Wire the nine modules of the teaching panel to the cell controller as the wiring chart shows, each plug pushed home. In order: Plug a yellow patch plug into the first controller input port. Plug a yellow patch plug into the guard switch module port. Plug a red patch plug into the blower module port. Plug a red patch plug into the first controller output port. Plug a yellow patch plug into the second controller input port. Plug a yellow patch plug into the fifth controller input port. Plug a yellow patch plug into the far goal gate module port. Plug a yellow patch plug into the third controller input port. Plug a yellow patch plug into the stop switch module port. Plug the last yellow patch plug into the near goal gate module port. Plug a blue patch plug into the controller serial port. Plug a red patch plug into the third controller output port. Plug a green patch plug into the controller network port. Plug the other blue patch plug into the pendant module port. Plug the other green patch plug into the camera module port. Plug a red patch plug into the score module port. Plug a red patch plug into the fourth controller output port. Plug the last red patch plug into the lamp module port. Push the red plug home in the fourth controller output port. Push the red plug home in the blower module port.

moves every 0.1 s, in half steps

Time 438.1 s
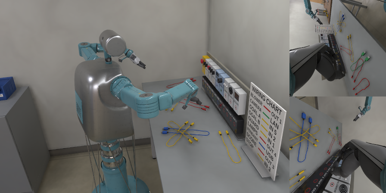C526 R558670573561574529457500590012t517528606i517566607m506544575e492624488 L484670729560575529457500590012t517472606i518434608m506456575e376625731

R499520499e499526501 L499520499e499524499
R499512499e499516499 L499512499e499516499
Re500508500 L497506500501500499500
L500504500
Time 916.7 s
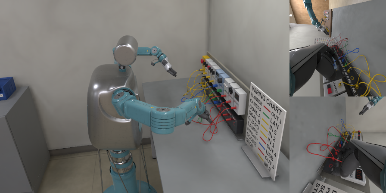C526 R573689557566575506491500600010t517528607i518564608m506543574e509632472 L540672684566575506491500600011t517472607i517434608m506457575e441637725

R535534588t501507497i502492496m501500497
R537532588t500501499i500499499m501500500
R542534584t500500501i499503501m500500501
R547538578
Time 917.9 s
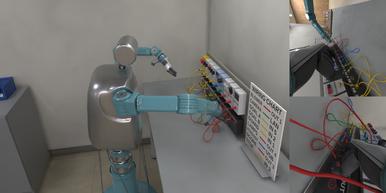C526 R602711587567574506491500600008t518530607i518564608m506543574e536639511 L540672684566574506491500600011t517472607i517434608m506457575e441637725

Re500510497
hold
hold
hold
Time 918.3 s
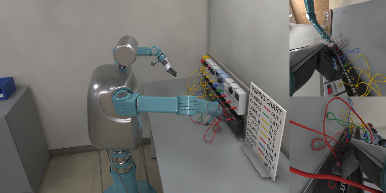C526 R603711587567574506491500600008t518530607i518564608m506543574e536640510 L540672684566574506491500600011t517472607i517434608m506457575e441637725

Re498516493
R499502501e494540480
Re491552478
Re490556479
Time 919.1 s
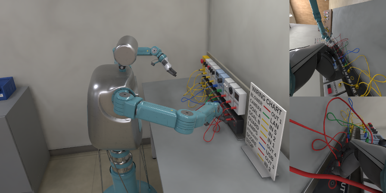C526 R603712587567574506491500600008t518530607i518564608m506543574e532659505 L540672684566574506491500600011t517472607i517434608m506457575e441637725

Re484556502
Re483556506
Re482556510
Re482556516
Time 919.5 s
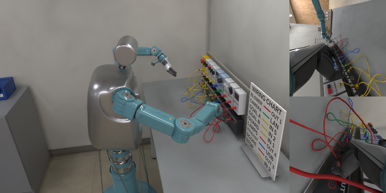C526 R602712587567574506491500600008t518530607i518564608m506543574e529671506 L540672684566574506491500600011t517472607i517434608m506457575e441637725

Re481554520
Re479552525
Re480552530
R500500500e478550534
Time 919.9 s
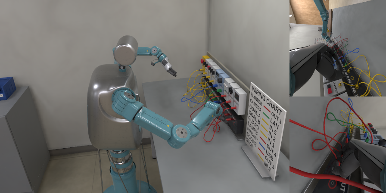C526 R603712587567574506491500600008t518530607i518564608m506543574e524682511 L540672684566574506491500600011t517472607i517434608m506457575e441637725

Re478546540
Re482536536
hold
hold
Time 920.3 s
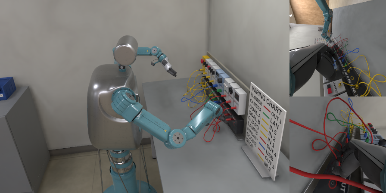C526 R603712587567574506491500600008t518530607i518564608m506543574e521689517 L540672684566574506491500600011t517472607i517434608m506457575e441637726

hold
R500500500
R501502499
R500506497t500503500i500497500
R500506497t500505500i501495500
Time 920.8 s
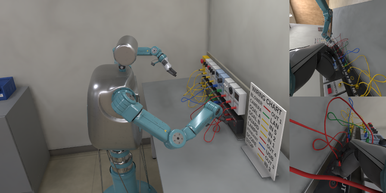C526 R603712586567574506491500600006t518532607i518563608m506543574e521689517 L540672684566574506491500600011t517472607i517434608m506457575e441637725

R500504497
Ri501495500
Ri500495500
Rt500501500i500495500
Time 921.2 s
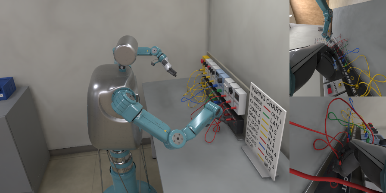C526 R603712586567574506491500600000t518535607i519557608m506543574e520690517 L540672684566574506491500600011t517472607i517434608m506457575e441637725

Rt500502500i500500499
R503500500t500503500i500501500
Rt500503500
R504498501t500503499
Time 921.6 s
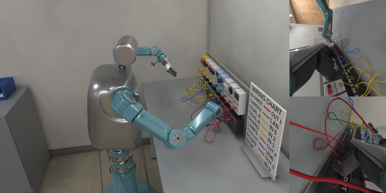C526 R603712586567574506491500600000t518538607i519557608m506543574e521689517 L540672684566574506491500600011t517472607i517434608m506457575e441637725

R506496503t500502498i500497498m500500499
R509496503t501507495i502491495m500500497
R510498501t501511493i502488493
R511498500t501512493i502488493m500500497
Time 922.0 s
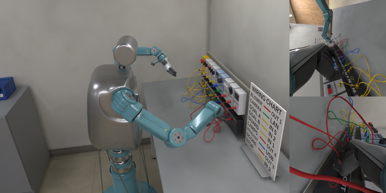C526 R604712586567574506491500600000t519540604i520555606m506543572e521689518 L540672684567574506491500600011t517472607i517434608m506457575e441637725

R513498501t501512493i502488493m500500497
R516498501t501513493i502487492m500500497
R517498500i501487493m500500497
Rm500500497
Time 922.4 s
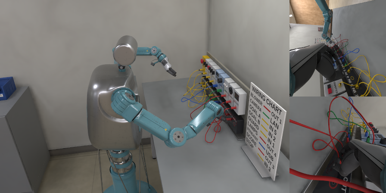C526 R604712587566575506490500600000t519540603i519554605m506543568e522688518 L540672684567574506491500600011t517472607i517434608m506457575e441637725

Rm500500497
hold
Rm500500497
hold
Ri502488494
R513496498t500507497i501493497m500500501
R507498498500500500500t499496501i499503501m500500506
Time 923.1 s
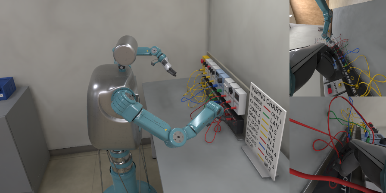C526 R604712587566574506490500600000t519540604i519554605m506543565e522688518 L540672684567574506491500600011t517472607i517434608m506457575e441637725

R503498500t498489502i498510502m500500509
R500498500t499494503i499506503
R487492499t498492503i498509503m500500505
R470484496500500500500t499497501i499504501
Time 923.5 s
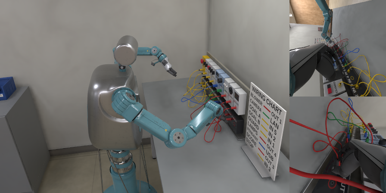C526 R602711587566574506490500600007t517531607i518563608m506543573e521689517 L540672684566574506491500600011t517472607i517434608m506457575e441637726

R452468496t500498500i500502500
R442456494
R440442496
R446428498
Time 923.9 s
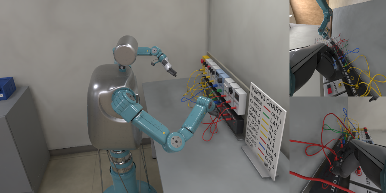C526 R590700586567574507490500600009t518530606i518564608m506543574e518690511 L540672684566574506491500600011t517472607i517434608m506457575e441637725

R462418505e514484500
R476410510
R488406516
R500412514
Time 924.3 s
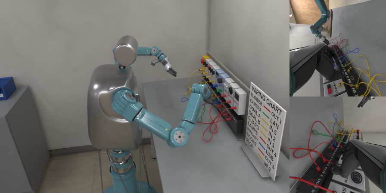C526 R586681588567574507490500600009t518530606i518564608m506543574e523684513 L540672684566574506491500600011t517472607i517434608m506457575e441637725

R530452515
R560494513500502500500
R568522510
R560530507
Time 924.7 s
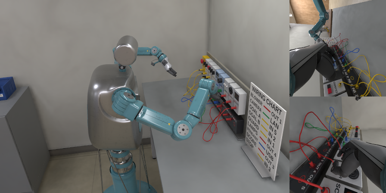C526 R597680590566575506491500600009t518530606i518564608m506543574e528678518 L540672684566574506491500600011t517472607i517434608m506457575e441637725

R543528505
R528520502
R514510502
hold
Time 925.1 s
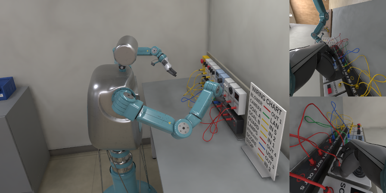C526 R602684591567574506491500600009t518530606i518564608m506543574e529678521 L540672684566574506491500600011t517472607i517434608m506457575e441637725

R501500499
hold
hold
hold
R500504500
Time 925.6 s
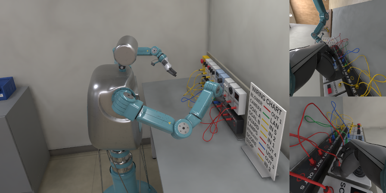C526 R602684591567574506491500600009t518530606i518564608m506543574e529678521 L540672684566574506491500600011t517472607i517434608m506457575e441637725

R501506499t500503500i500497500
R501506499t500505500i500495500
R501504499i500495500
Ri501494500
